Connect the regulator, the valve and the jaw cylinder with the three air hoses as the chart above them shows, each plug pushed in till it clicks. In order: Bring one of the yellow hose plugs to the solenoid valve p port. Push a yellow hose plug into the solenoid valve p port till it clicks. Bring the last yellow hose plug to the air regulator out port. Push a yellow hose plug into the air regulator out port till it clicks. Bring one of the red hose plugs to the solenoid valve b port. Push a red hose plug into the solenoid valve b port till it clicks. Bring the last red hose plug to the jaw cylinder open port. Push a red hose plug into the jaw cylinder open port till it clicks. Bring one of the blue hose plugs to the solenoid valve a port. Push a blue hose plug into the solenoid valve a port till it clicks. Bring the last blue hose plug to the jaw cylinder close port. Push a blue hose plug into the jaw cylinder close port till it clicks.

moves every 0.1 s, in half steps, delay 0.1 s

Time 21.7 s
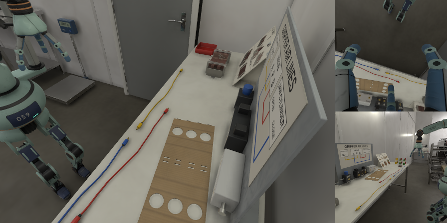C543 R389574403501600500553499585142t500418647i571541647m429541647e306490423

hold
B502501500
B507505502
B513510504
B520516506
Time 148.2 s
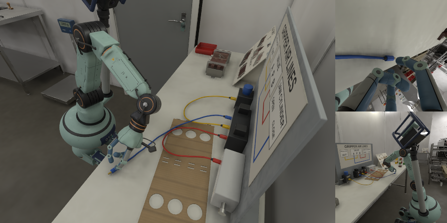C543 R455647338452574454446433449031t500528602i518510647m482510647e428562421

hold
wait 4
R495514497
R490526495502502499500
R493532496
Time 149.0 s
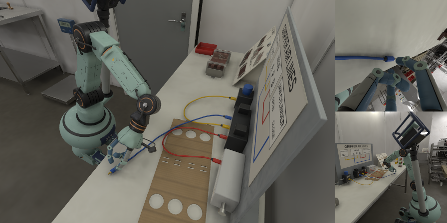C543 R454648338452574454446433449031t500528602i518510647m482510647e429562421

R498530499
R498520501
R500506500
hold
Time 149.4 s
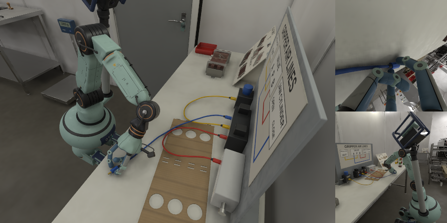C543 R454654337451575455446433449031t500528602i518511647m482510647e430563419

hold
hold
R500498500i500499500
hold
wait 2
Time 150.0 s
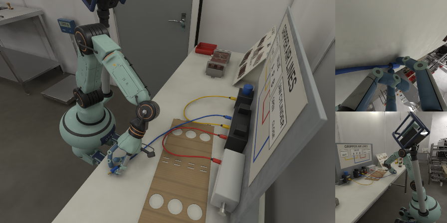C543 R454653338451575455446433449031t500528602i518510647m482510647e430563419

hold
Ri492496500m508495500
Ri487493496m513493496
Ri486493495m513493495
Ri484491491m515491492
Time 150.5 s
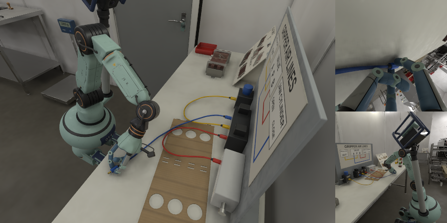C543 R454653337451575454446433449023t500528602i514508647m487507647e430563419

Ri483491490m517491490
Rm517492490
R500504500i484493491m517494490
Ri484494491m516495491
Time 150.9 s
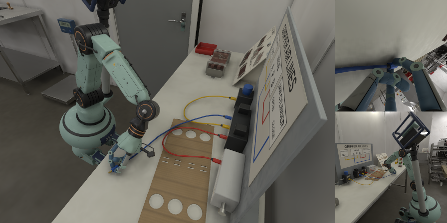C543 R453653337451574454446433449021t500528602i513505646m487504645e430563419

hold
hold
hold
R508476498
R515448495500496500500
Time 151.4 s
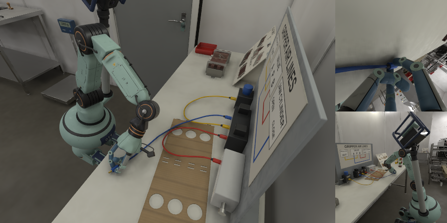C543 R453652337451575455446433449020t500528602i513504645m488503645e430563419

R521432494500480500500
R525430492500464500500
R529434491500456500500
R534442489500454500500
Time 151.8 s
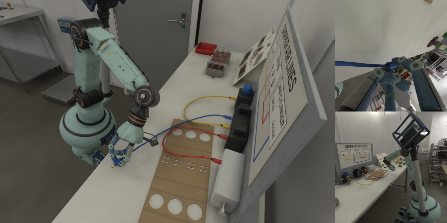C543 R459638336461575446456433440020t500528602i513502645m488502644e425560424

R542454487500454500500
R546464486500454500500
R547474483500454500500
R549482483500454500500
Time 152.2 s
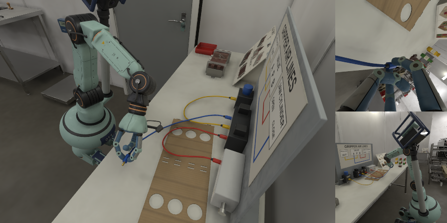C543 R469628333481574436480433428020t500528602i513502645m488502644e420557429

R551490482500454500500
R553494482499452498500
R551498482501452498500
R551500482502452499500
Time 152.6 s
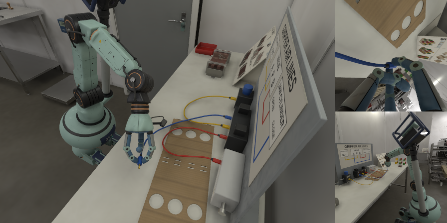C543 R481626329504574433505433426020t500528602i513502645m488502644e419557430

R551502482502454499500
R553502482501454498500
R552500480499454498500
R552502480500452500500
